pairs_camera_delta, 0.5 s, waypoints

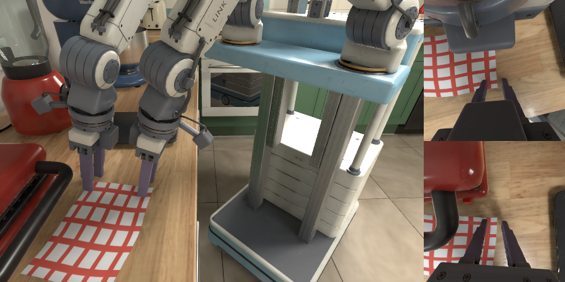R -242 76 512, -25 79 56, 13 -55 83, 31. L -130 85 500, -28 78 56, 14 -55 82, 31. Camera 367, 1 -83 -55

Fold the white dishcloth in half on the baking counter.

R: position x=-1 y=+4 z=+3 | L: position x=+0 y=+4 z=+3
